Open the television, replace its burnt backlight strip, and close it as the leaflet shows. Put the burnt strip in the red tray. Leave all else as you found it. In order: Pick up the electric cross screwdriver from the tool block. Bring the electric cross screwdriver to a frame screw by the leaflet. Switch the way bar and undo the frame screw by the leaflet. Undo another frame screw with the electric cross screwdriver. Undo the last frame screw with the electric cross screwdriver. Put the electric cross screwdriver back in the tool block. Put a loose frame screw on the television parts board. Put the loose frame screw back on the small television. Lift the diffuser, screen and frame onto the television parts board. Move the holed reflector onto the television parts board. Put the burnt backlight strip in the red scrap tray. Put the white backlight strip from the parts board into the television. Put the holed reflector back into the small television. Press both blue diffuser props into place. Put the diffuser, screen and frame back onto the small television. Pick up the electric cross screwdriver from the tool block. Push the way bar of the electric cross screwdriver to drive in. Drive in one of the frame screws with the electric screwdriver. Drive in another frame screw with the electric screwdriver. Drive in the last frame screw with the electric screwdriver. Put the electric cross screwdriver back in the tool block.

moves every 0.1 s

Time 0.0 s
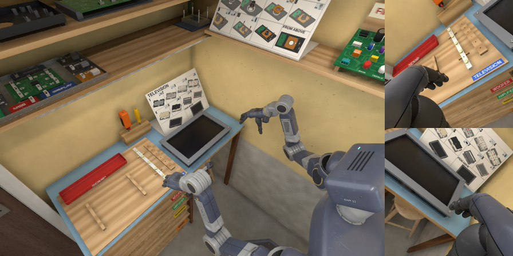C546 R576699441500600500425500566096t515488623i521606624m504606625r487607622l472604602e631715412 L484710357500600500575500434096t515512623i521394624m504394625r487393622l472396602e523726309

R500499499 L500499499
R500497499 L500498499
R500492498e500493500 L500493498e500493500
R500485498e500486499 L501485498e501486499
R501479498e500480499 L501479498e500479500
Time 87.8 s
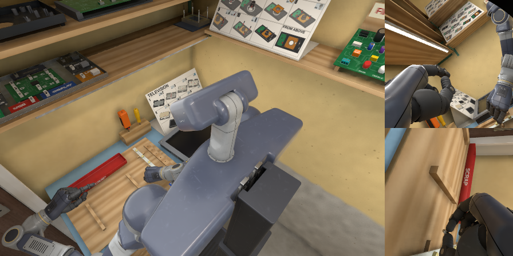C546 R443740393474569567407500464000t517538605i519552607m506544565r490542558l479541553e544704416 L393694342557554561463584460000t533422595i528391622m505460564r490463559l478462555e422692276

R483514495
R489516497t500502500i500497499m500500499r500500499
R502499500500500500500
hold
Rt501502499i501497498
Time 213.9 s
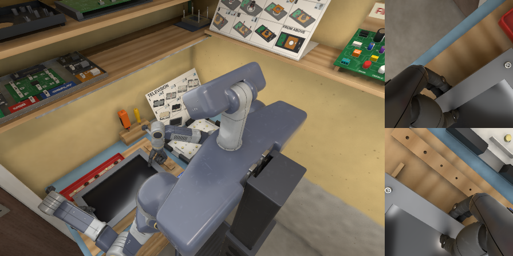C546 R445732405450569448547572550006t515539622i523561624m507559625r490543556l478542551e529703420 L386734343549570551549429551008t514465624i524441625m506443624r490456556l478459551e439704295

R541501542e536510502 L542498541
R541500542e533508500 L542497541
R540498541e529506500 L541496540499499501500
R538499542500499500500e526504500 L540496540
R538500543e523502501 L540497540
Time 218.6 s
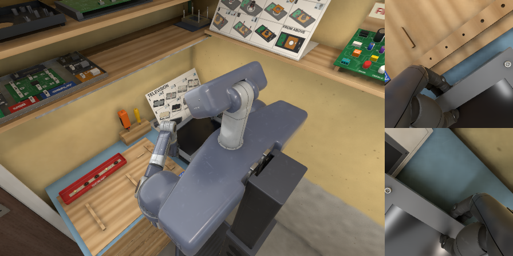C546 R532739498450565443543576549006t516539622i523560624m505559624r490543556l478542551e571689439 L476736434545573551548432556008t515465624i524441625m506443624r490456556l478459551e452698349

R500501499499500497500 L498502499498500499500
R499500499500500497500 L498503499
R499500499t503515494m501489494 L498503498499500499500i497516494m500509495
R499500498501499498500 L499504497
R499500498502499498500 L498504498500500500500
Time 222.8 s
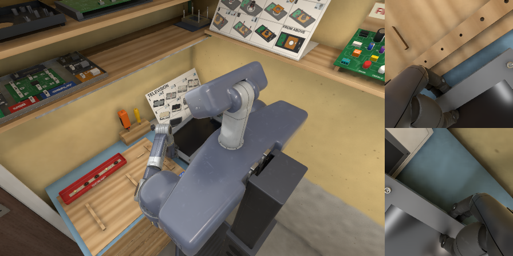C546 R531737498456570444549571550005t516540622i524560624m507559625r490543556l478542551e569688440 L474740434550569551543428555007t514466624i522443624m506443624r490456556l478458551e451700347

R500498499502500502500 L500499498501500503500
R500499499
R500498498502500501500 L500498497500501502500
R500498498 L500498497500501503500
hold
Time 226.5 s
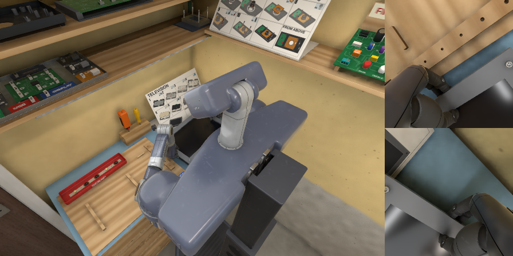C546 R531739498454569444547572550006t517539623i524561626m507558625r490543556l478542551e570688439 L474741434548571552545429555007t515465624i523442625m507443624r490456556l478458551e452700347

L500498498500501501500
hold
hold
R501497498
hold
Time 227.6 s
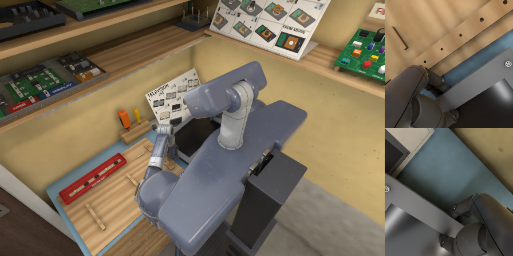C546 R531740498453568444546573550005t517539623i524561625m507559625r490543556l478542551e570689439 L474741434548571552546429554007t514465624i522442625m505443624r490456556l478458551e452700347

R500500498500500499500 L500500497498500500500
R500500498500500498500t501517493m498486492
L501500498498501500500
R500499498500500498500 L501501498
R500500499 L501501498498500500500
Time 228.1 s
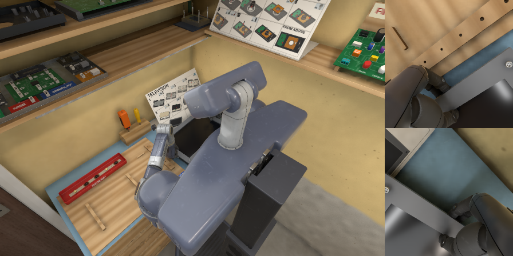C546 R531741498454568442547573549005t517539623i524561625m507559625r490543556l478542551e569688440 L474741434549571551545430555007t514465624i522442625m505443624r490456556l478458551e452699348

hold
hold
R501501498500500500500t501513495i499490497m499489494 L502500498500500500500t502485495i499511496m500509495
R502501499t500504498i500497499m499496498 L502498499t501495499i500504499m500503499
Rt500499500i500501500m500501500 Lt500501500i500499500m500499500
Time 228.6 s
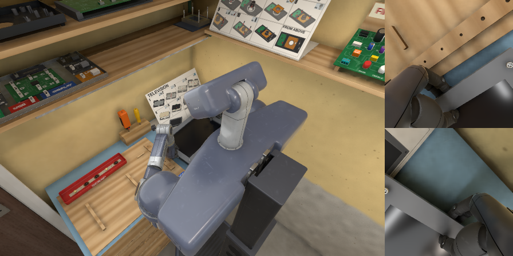C546 R531741499454567442547574548006t517538623i524560625m507558625r490543556l478542551e569687440 L474741434549570551544429556008t515465624i523442625m505443624r490456556l478458551e452699348

R501500499501500499500
R502499499502500498500t500499500i500502500m500502500 L501498498498500502500t500502500i499500499m500499499
R502499500504500497500t500501500i500501500 L499498497496500503500t500501500m500501499
R503498501504500496500t500495500i500506500m500507500r500500501l500500501 L497497496495500504500t500505500i499497500m500495500r500500501
R504496503504500496500t499484500i500515500m500515500r500498503l500499503 L496496494496500504500t500515500i500486500m500484500r500501502l500501501
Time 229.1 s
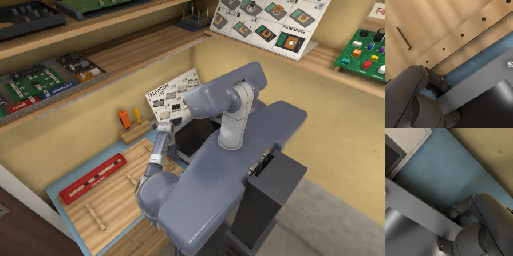C546 R532741499457571445550570551015t517532624i524563625m507562625r490543556l478542551e569688440 L474741433547575547546434559015t515469624i522438625m505439625r490456556l478458551e452698350

R505494504t498481500i500513501m500515500r500497504l501497504 L494496492498500502500t500518499i501482500m501481499r500502503l501502505
R505493504t498482499i500508500r500498507l500498505 L493498490t500513500i501486500m501486500r500503507l501501504
R504493503t499494500i500502500l500499503 L494497492t500504500i501496500m501496500r500501504l501502504
R502492503t500501500r500500504l500500502 L497493494t500499501m501501501r500503504l500501505e495498499
R502486503502500500500t500504501r500500502l500500502 L499486497501500501500i500503500r500501503
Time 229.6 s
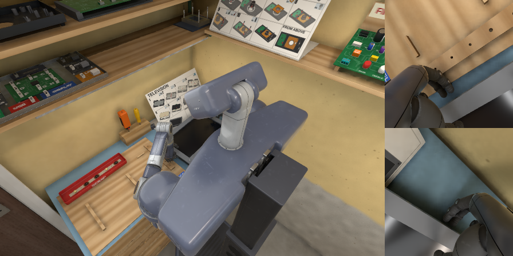C546 R534738502458573446551568553047t515514624i524576625m507577625r490540564l478539556e570686441 L472739430546576546547436560047t515484624i523422625m506422625r490459562l479461556e450698348

R502480503505499501500r500500502 L500480500502500503500r500501503
R503480502505499501500l500500502 L501480500503500503500
R502485501504499501500 L501484499503500502500r500499502
R501491500l501500502 L500492498l501500500
L500497499
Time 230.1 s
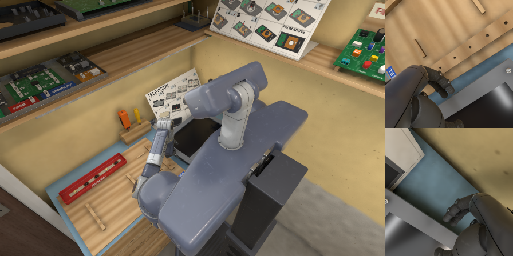C546 R535730504458577451550564558044t515517625i524576625m507577625r490540566l478539559e572686441 L472731430542576549550435558044t515483625i523424625m507423625r490460566l478461559e449697349

L500499499500500500500
hold
R500497499 L501498498
R499487498 L501488498
R496475496501499500500 L498477497500501501500
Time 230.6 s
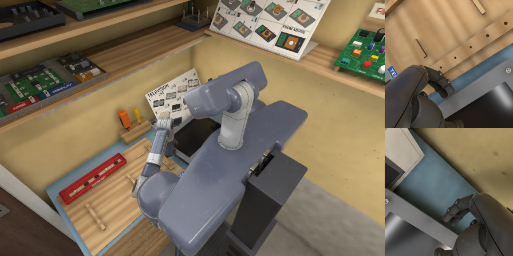C546 R535728504458576451550565558044t515517625i524576625m507577625r490540566l479539560e572685441 L472729430542576549550436558044t515483625i523424625m507423625r490460566l479461559e449696350

R487464490505493500500e504495503 L491468489501507505500
R475459482509487500500e504499500 L482464479502514510500e481492495
R460467472515479501500e499507495 L470470467503521515500e474496482
R447479465519473501500e495514491 L461479459504526518500e471501468
R440485461520470501500e491514492 L458484455504528520500e471503459
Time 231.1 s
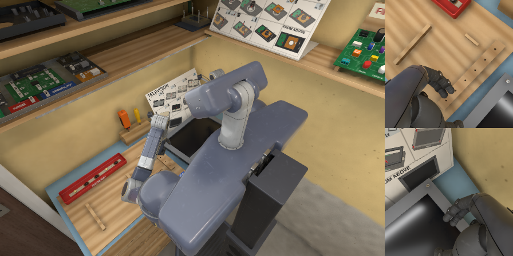C546 R519712494472586458528549583044t515517625i524576625m507577625r490540566l479539560e573687439 L459713417539583540577447536044t515483625i523424625m507423625r490460566l479461559e439695343

R439485461521469502500e489511495 L459484455504528521500e472502454
R441485462521469502500e488508497 L460484456504529521500e475501447
R442486462521469501500e487504500 L460484456504529521500e479499439
R443487461521469501500e486501503 L461484456504528521500e486499432
R445488460521469502500e485500505 L463485455504527520500e506509429
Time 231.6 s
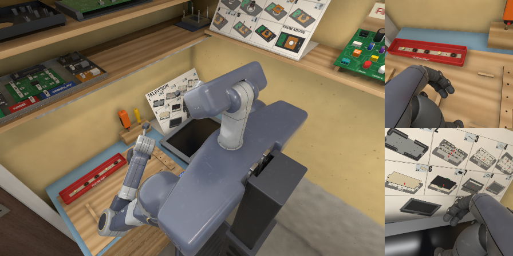C546 R487705474488598485473511595044t515517625i524576625m507577625r490540566l479539560e566691438 L436705393523592531597482484044t515483625i523424625m507423625r490460566l479461559e426695311

R449488461520468501500e485498506 L465486457504526519500e531521435
R453488463520468500500e485494507 L466486460503526519500e550527447
R458490464520468500500e487492508 L467486461503525519500e556524459
R463491464520467500500e490492508 L467487462504524518500e547513463
R466492462520466499500e490490509 L465487461504525518500e533501463
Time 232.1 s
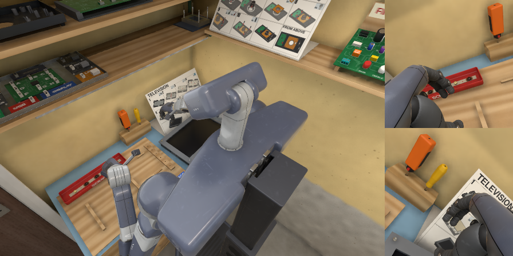C546 R462699455488598517422481560044t515517625i524576625m507577625r490540566l479539560e559687442 L417698372505595532578516440044t515483625i523424625m507423625r490460566l479461559e449706283

R467490460522464498500e489484512 L462486457503526519500e522491462
R469490457523461497500e487479515 L461485455504526520500e515489469
R473490457523460496500e487474516 L466487460504524518500e508497489
R476490459522460495500 L473490468503520515500e501503505
R478491460522461495500 L482493478502514510500e496504509
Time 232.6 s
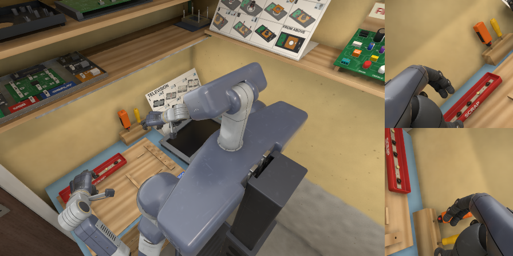C546 R444694433472586543404478483044t515517625i524576625m507577625r490540566l479539560e551674451 L397691351489591539536540416044t515483625i523424625m507423625r490460566l479461559e456704272

R480493463521463496500 L490495487502509506500e494502507
R482493468518467496500 L496497494501504503500e496501504
R486492474514474497500
R491494482510482498500
R496496490506489498500
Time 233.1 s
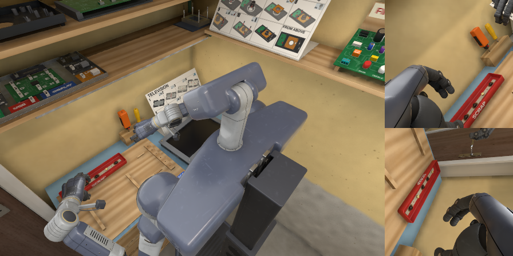C546 R434690417452574548428498431044t515517625i524576625m507577625r490540566l479539560e540657456 L393689347488590542527544414044t515483625i523424625m507423625r490460566l479461559e455704274

R499498496502495499500
hold
hold
hold
hold
hold
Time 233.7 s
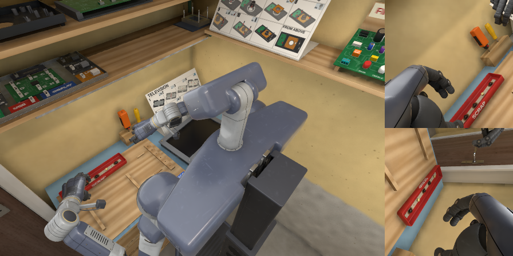C546 R433689416451573547431500428044t515517625i524576625m507577625r490540566l479539560e539656456 L394689347488590542527544414044t515483625i523424625m507423625r490460566l479461559e455704274

R503500501 L502500500
R503500502 L502500501
hold
hold
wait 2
Rt500497500i500504501m499501500r500499501
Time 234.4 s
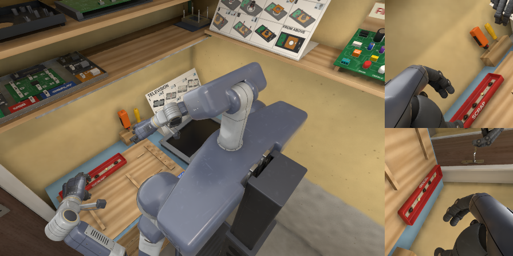C546 R434690417451573547431500428044t515517625i524576625m507577625r490540566l479539560e540656456 L394690348488590542527544414044t515483625i523424625m507423625r490460566l479461559e455705275

Rt500488501i499514502m499509501r500497512l500499504
Rt500478500i498520501m498519501r498507537l500500525
Rt500475499i497524498m498524501r496545554l497523545
Rt500481497m498521499r496562543l491557540
Ri499509498r497553519l492564517
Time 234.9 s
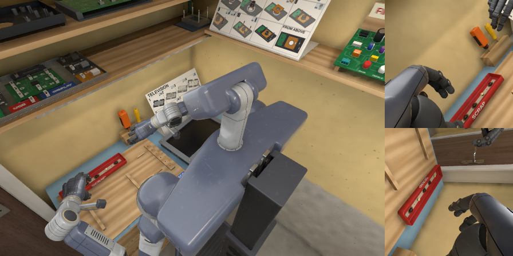C546 R434690417451573547431500428096t515490623i521604625m504603626r486586624l474575609e540656456 L394690348488590542527544414044t515483625i523424625m507423625r490460566l479461559e455705275

Rt500497499r502525501l495543498
Rr501513498l500517494
hold
Rl501502499
Lt510494500i501492501m500498501
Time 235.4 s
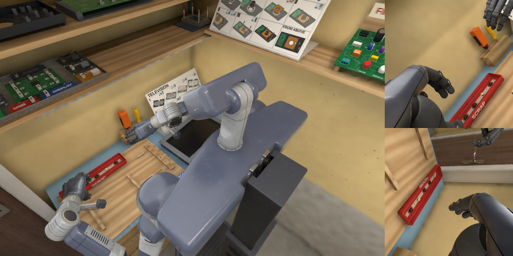C546 R434690417451573547431500428096t515488623i521604625m504606625r487606622l472604602e540656456 L394690348488590542527544414044t515483625i523424625m507423625r490460566l479461559e455705275

Lt538476495i502475498m500481503r500502510l500501503
Lt552455480i503452487m499455498r497482544l498496523
Lt543438463i502449478m498438484r491433551l490467544
Lt508434454i501462478m498449480r492399522l483429532
Lt489453466m498473484r495417493l483420501
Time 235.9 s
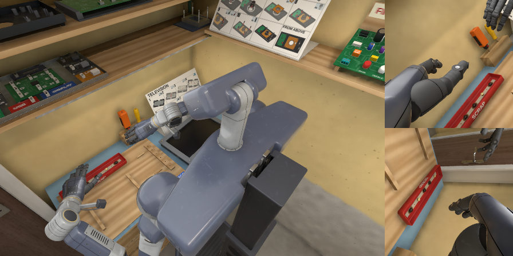C546 R434690417451573547431500428096t515488623i521604625m504606625r487606622l472604602e540656456 L394690348488590542527544414035t571410583i526364604m505357612r482381617l467413605e455705275

Lt492481485i500491492m499489491r500459481l489454489
Lt495497499i501498498m500498498
Lt496507509i502508508m500537518r501513509l500502502
Lt488513515i502517514m501591506r504567516l503530513
Lt479518516i502527519m501603462r507599483l512569498
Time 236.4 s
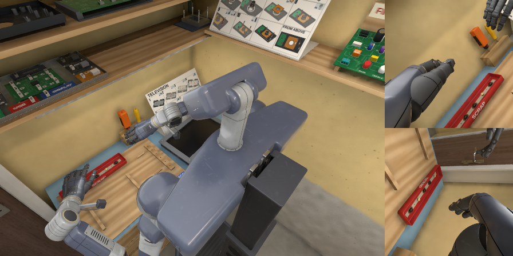C546 R434690417451573547431500428096t515488623i521604625m504606625r487606622l472604602e540656456 L394690348488590542527544414000t554408587i528372611m505418625r485402621l464401602e455705275

Lt477516511m501568442r506583449l516574466
Lt483509504i500513507r504537441l509547453
Lt492504500i500506502l505511463
Lt498502500m500500493l503500489
Lt499502501m500499495r500499497l501499495
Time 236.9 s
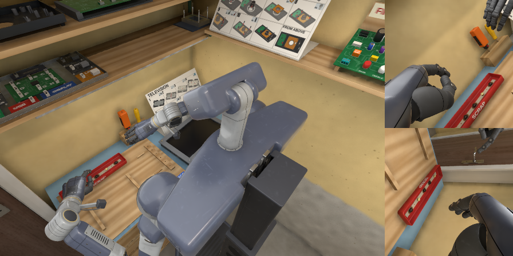C546 R434690417451573547431500428096t515488623i521604625m504606625r487606622l472604602e540656456 L394690348488590542527544414000t533421594i529390621m506461567r490463560l478463557e455705275

Lt500502501
B500505500
B500516499
B501526499
L498501495500501500500t499500500 B501526499
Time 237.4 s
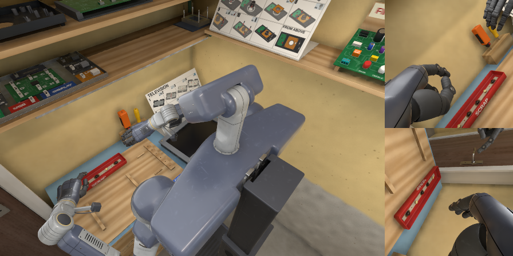C546 R429690412451573547431500428096t515488623i521604625m504606625r487606622l472604602e536656452 L389689343488590542527543414000t533422595i529391621m506460564r490462559l478462554e451705271

R497500495 B501516500
hold
hold
hold
L502499501
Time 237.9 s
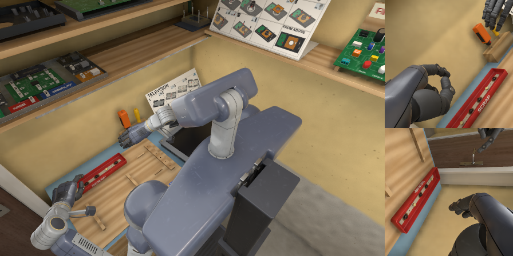C546 R428690411451573547430500428096t515488623i521604625m504606625r487606622l472604602e534656449 L388689342488590541526543413000t532422595i529391621m506460564r490462559l478462554e448704268

hold
hold
hold
hold
hold
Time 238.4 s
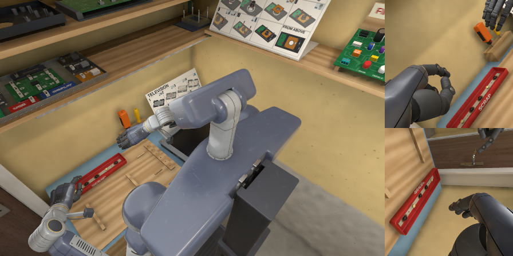C546 R427690410451573547431500428096t515488623i521604625m504606625r487606622l472604602e533656449 L386690341488590542526543414000t532422595i529391621m506460564r490462559l478462554e448704268

hold
R498502508t500505501i500498500m500499500r500499499l500499501
R494505518t500515502i500490501m500490500r500491499l500493504
R491508530t500516501i500489500m500488500r500489500l500492504
R488510540500501500500m500488500r500488500l500492504
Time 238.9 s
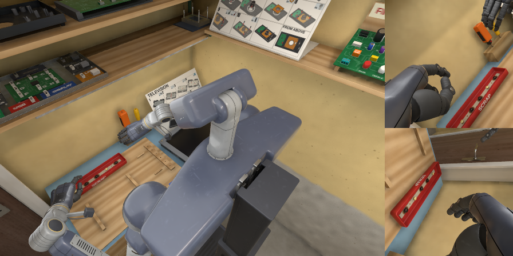C546 R423693420452573548430501428077t515502625i521593626m504596625r487597622l472597606e534656449 L387690341488590542526543414000t532422595i529391621m506460564r490462559l478462554e448704268

R486512547t500503500m500495500r500494500l500492503
R484513549500501501500t500501500i500496500m500495500r500495500l500497501e498498500
R483513548m500496500r500496500l500496501
R483513545i500497500l501497501
R486511539
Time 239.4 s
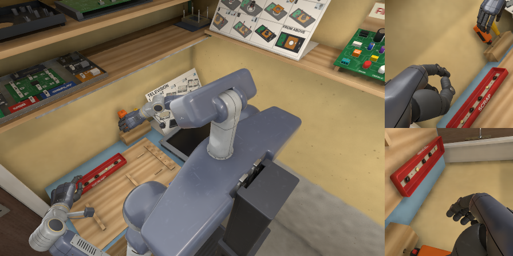C546 R414700446452573548429500429069t515504624i521588625m504589625r487589622l472590608e533656449 L387690341488590541526543414000t532422595i529391621m506460564r490462559l478462554e448704268

R490509532
R494505523500501501500
R496502513
R499500506
hold
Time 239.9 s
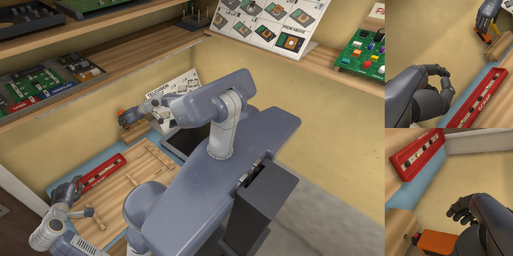C546 R411702455452573548429499430069t515504624i521588625m504589625r487589622l473589609e530661447 L387690341488590541526543414000t532422595i529391621m506460564r490462559l478462554e448704268

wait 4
R500499499
hold
hold
hold
R495507505500501500500t500502500i500498500m500499500r500499500l500501500e492500498
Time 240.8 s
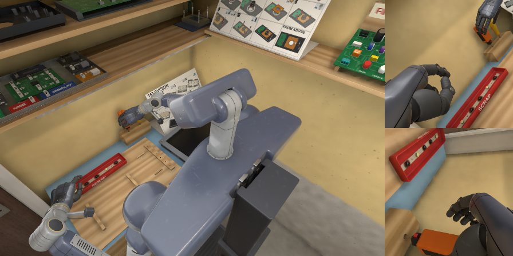C546 R411702455452573548429499430069t515504624i521588625m504589625r487589622l473589609e530661447 L387690341488590541526543414000t532422595i529391621m506460564r490462559l478462554e448704268

R489516510500502500500t500509500i500495500m500498500r500497500l500499500
R486522514501502499500t500502500i500498500m500499500
R485524515501502499500t501511500i500493500m500496500r500497500l500497500
R488519512500502500500t500499500i500499500
R493513507500502500500t500505500i500497500m500499500
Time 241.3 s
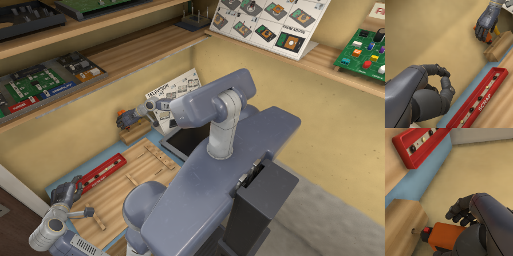C546 R403713462455574550426501432056t515513625i521582625m504585625r487585622l473587609e520666443 L386690341488590541526543414000t532422595i529391621m506460564r490462559l478462554e448704268

R497505503t500496500i500502500m500499500
Rt500497500i500502500
hold
Rt500504500i500495500m500496500r500496500
Rt500504500i500495500m500495500r500495500
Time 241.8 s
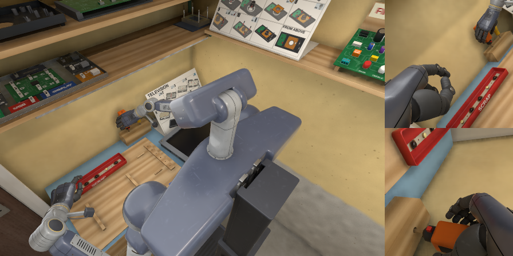C546 R402715463455573551426501433059t515510625i521583625m504584626r487584622l473587609e519666442 L387690341488590542526543414000t532422595i529391621m506460564r490462559l478462554e448704268

R501499500t500504500i500495500m500495500r500495500
Rt500504500i500495500m500495500r500495500
Rt500504500i500495500m500495500r500495500
Ri500495500m500495500r500495500
Rt500504500i500495500m500495500r500495500
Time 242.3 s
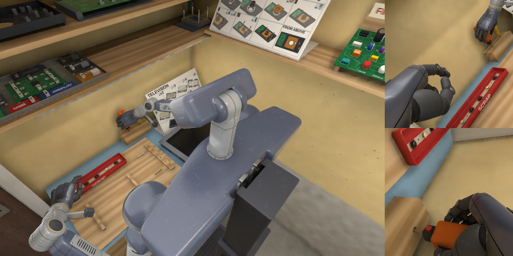C546 R402715463455573551426501433044t515517625i521575625m504576626r487576622l473587609e519666442 L387690341488590542526543414000t532422595i529391621m506460564r490462559l478462554e448704268

Rt500504500i500495500m500495500r500495500
Rt500504500i501500500m500494500r500495500
Rt500506499i500497499m500498499r500494500l500499500
Rt501522495i500490498m500495498r500498499l500498500
Rt503536488i499482495m500492496r500496499l500498501
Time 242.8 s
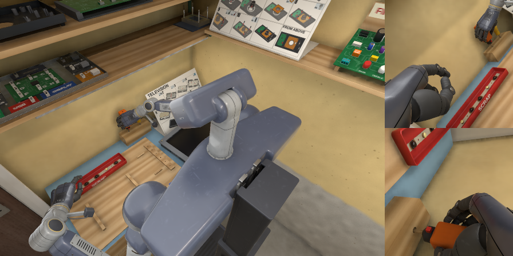C546 R402715463455573551426501433038t516519625i521572625m504572625r487571622l473585609e519666442 L387690341488590542526543414000t532422595i529391621m506460564r490462559l478462554e448704268

Rt503539486i499480495m500490497r501494499l500497501
Rt503539486i499478494m501488497r501495499
Rr501494499l500499500
Rt502537486m501488496l500501500
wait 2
R502487500 L506503508502503500500
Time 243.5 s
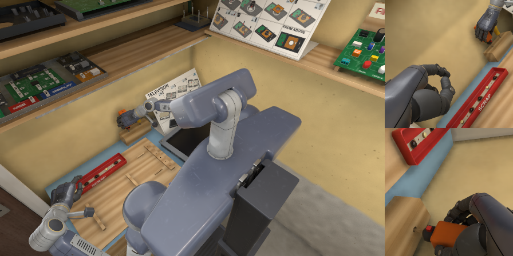C546 R402715463455574551426501433036t516521624i520572625m504572625r488572622l473584610e519666442 L387690341488590541526543414000t532422595i529391621m506460564r490462559l478462554e448704268

R502474500 L512507518504508499500
R501460500e502479507 L517511528507512498500
R503454498500500501500e503473509 L521515536509515498500
R509457493500497501500 L524516541510517498500
R516468487500493500500 L524515543510518498500
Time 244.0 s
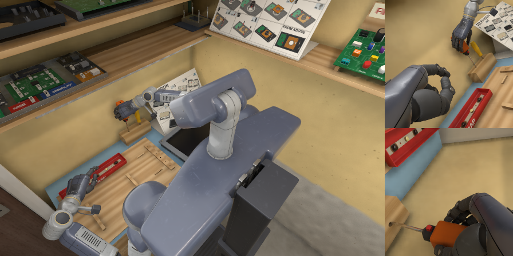C546 R404696462454573550427500432036t517521624i520572625m504572625r488571622l473584610e522656446 L396696358502584554507554416000t532422595i529391621m506460564r490462559l478462554e449709275

R527482479500488500500 L524516544510518498500
R537494472500483501500e533510506 L524517544510518498500e490500514
R544500467500480500500t500537486r500494498l500501500e538515504 L525518545510518498500e486498514
R547502464500478500500e537518500 L525518545510518498500e482497517
R548502462500478500500e535518498 L524518545511517498500e478496521
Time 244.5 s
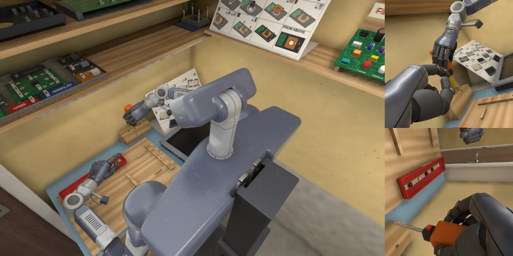C546 R423692446440573533452501412036t517521624i520572625m504572625r487571622l472585610e540661449 L410706383527572564483569429000t532422595i529391621m506460564r490462559l478462554e443709284

R548503462499478500500e533517496 L523517544511517498500e474493525
R547503462499478500500e529515494 L523516544510518498500
R546503464500478500500t499537486e526514493 L522515543510517498500
R541503468500480500500e521510494 L521513538509515498500
R534502472499483500500e515507495 L519511532508512499500
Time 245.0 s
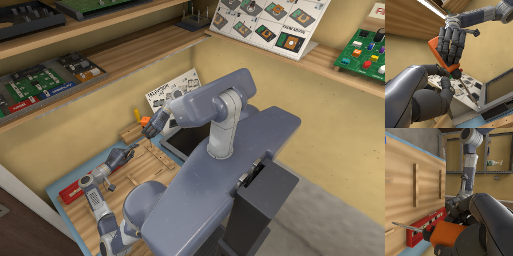C546 R447694426432572508489501401036t517521624i520572625m504572625r487571621l472585610e556668446 L423714407551559563467581452000t532422595i529391621m506460564r490462559l478462554e429703302

R525501479499488499500 L514508522506509499500
R516500486500492499500 L509505513503506499500
R508500493 L504502506502502500500
Rt498537486
R501499498499499500500
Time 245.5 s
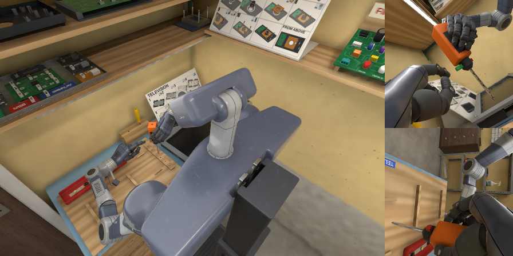C546 R454695420432573499502501400036t517521624i520572625m504572625r487571621l472585610e560670444 L428717415557554562463584460000t532422595i529391621m506460564r490462559l478462554e426701312

hold
hold
hold
hold
R500499499 L500499498
L500499497
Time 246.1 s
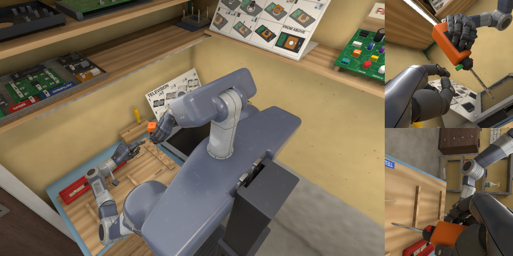C546 R454695420432573498503500400036t516521624i520572625m504572625r487571621l472585610e560670444 L427716414557554562463584460000t532422595i529391621m506460564r490462559l478462554e426701311

R500499498
hold
hold
hold
L509500501
L516501503
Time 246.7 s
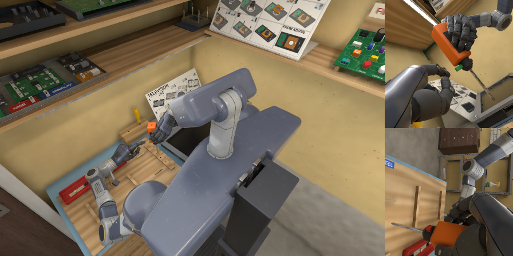C546 R454695420432573498503500400036t516521624i520572625m504572625r487571621l472585610e559670444 L428717414557554562463584460000t532422595i529391621m506460564r490462559l478462554e427701311

L518501502
L516500500
L513500499
L512500499500501500500
hold
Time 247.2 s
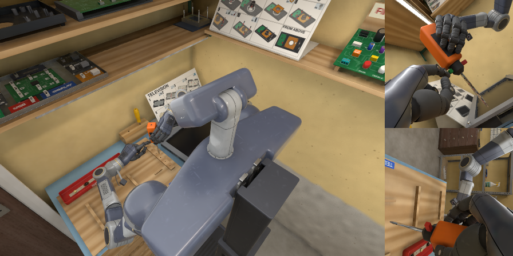C546 R454695420432573498503500400036t516521624i520572625m504572625r487571622l472585610e559670444 L436717415557554562463584460000t532422595i528392621m506460564r490462559l478462554e431704309

Rt498537486i500478493 L504499499i501498500
hold
Li502498500
L500499499i502496499
L491500499
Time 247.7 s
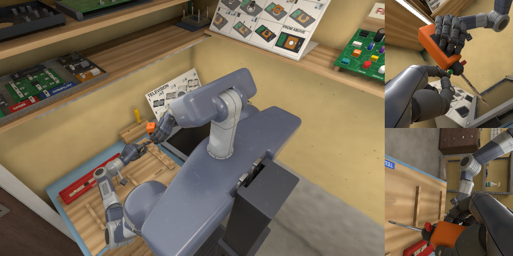C546 R454695420432573498503500400036t515521624i521571625m504572625r487571622l472585610e560670444 L436717415558554562464584460000t532422595i528392623m506460564r490462559l478462554e431704309

R502499498 L481499497
R514499497501500501500 L475496487i501499499
R529499495e527504491 L473492476500500501500i500501500e489494489
R546499492501500501500e543505483 L475487463e492496479
R558499490501500501500e553507474 L477483454e497499474
